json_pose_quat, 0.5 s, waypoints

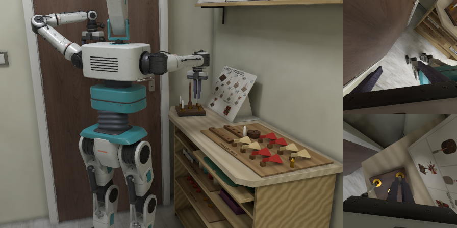R 611 -209 940, 1 1 -100, 13 -99 0, 12. L 263 326 1198, 0 0 -100, 0 -100 0, 128. Base. Camera -1441 -1078 1492, 85 44 -29, 46 -89 -1
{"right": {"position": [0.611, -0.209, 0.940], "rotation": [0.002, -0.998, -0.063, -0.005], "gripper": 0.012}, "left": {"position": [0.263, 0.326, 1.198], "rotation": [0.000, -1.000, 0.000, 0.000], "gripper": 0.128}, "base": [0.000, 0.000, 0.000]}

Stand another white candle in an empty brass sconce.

{"right": {"position": [0.611, -0.209, 0.925], "rotation": [0.002, -0.998, -0.064, -0.005], "gripper": 0.000}}
